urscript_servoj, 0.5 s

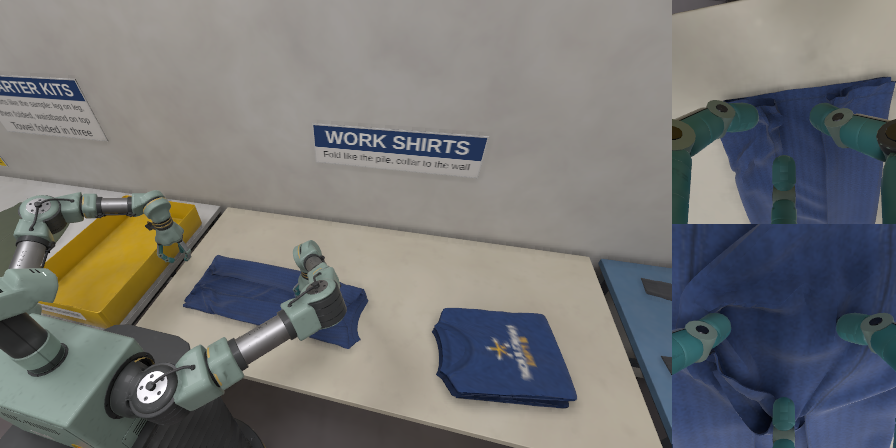R joints 100 48 -121 87 -104 80 45, 535 -349 41, 0 0 -100, -84 54 0, 81, tips 0 -49 147, 42 24 147, -42 24 147. L joints 111 28 -118 90 -96 87 49, 544 162 150, 0 0 -100, 94 35 0, 41, tips 0 29 146, 25 -14 146, -25 -14 147. Torso joints 328. Base. Camera -140 -652 1045, 72 22 -66, 25 -97 -4
servoj([1.7443, 0.8432, -2.1033, 1.5138, -1.8189, 1.3895, 0.7915]) # right
rq_move(110) # right
set_thumb([0.000, -0.049, 0.147]) # right
set_index([0.042, 0.024, 0.147]) # right
set_middle([-0.042, 0.024, 0.147]) # right
servoj([1.9347, 0.4909, -2.0520, 1.5630, -1.6802, 1.5252, 0.8537]) # left
rq_move(181) # left
set_thumb([0.000, 0.029, 0.146]) # left
set_index([0.025, -0.014, 0.146]) # left
set_middle([-0.025, -0.014, 0.147]) # left
set_torso([0.328])
set_base([0.000, 0.000, 0.0000])

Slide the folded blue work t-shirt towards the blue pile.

servoj([1.7015, 0.7353, -2.0676, 1.3536, -1.7760, 1.3885, 0.7399]) # right
set_base([0.000, 0.000, -0.0006])
